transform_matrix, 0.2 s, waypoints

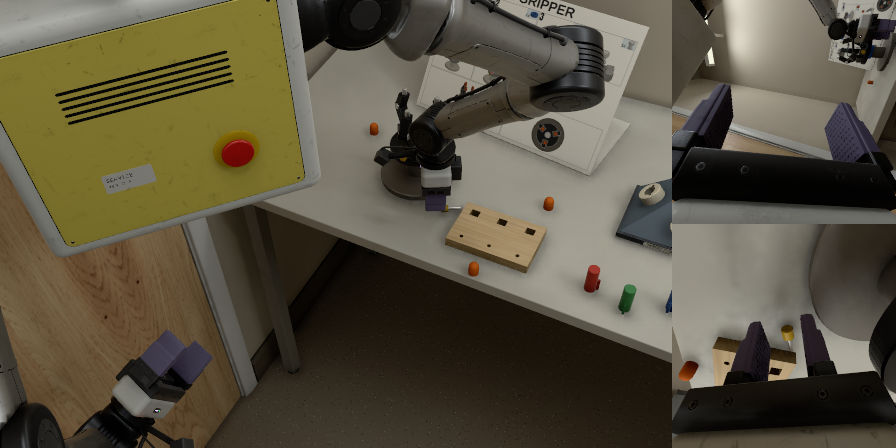R 266 -438 41, 0 0 -100, 94 -35 0, 33. L -28 69 208, 38 -84 37, 37 -23 -90, 94. Base. Camera -683 -27 1100, 66 -15 -73, -31 -95 -9
right matrix: 0.346 0.938 -0.003 0.266 0.938 -0.346 0.001 -0.438 0.000 -0.003 -1.000 0.041; gripper: 0.033
left matrix: -0.846 0.371 0.383 -0.028 -0.483 -0.230 -0.845 0.069 -0.225 -0.900 0.373 0.208; gripper: 0.094
base: 0.000 0.000 0.000

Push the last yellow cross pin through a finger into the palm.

right matrix: 0.354 0.935 -0.003 0.267 0.935 -0.354 0.001 -0.437 0.000 -0.003 -1.000 0.026; gripper: 0.022
